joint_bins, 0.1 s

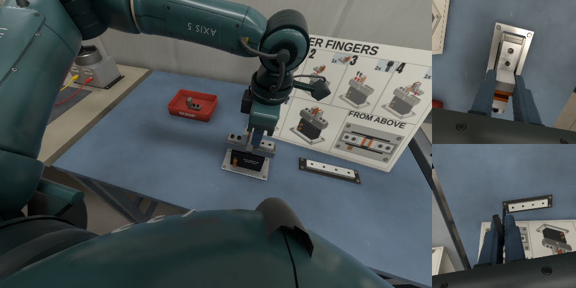R joints 116 62 -86 112 -67 110 -130, 372 -275 1107, 0 0 -100, -8 100 0, 5. L joints 110 18 -101 106 -78 80 -4, 396 10 980, 8 0 -100, -100 1 -8, 21. Torso joints 356. Base. Head 17 50. Camera 103 23 1279, 62 19 -76, 29 -96 0

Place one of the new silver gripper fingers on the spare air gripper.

128 128 128 128 128 128 128 0 128 128 128 129 128 128 129 1 128 128 128 128 128 128
